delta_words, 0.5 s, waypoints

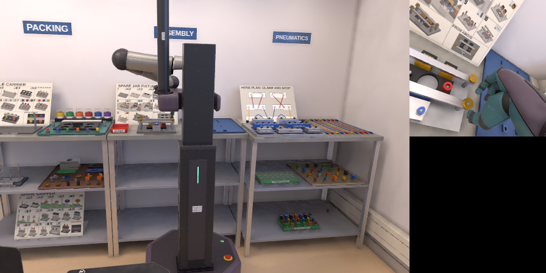R -190 359 1901, -1 100 1, 4 0 100, 22, tips 15 21 124, 15 73 126, 7 44 74, -10 40 66, -22 39 59. Base. Camera 472, 1 25 97, 100 -3 0

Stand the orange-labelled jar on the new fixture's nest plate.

R right 97 up 117 away 39 tipaway 0 close 1t500500500i500500500m500500500r500500500l501500500
